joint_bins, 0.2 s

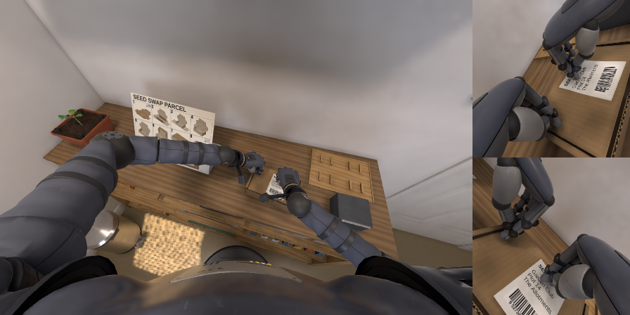R joints -4 35 -39 118 -22 -59 60, 440 -184 899, 29 -4 -96, 96 -3 29, 0, tips 14 57 118, 21 46 124, 4 49 125, -12 51 122, -27 53 110. L joints 67 17 -109 84 58 -18 20, 475 -93 899, -2 -18 -98, -41 90 -16, 0, tips 13 -57 118, 21 -43 122, 4 -51 125, -13 -51 121, -28 -53 109. Torso joints 848. Base. Head 0 56. Camera 120 0 1547, 56 0 -83, 0 -100 0

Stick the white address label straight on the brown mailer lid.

128 127 128 125 127 130 129 0 128 128 128 128 128 128 128 128 128 128 128 128 128 128 128 128 128 128 128 129 128 128 0 128 128 128 128 128 128 128 128 128 128 128 128 128 128 128 128 128 128 128 128 128
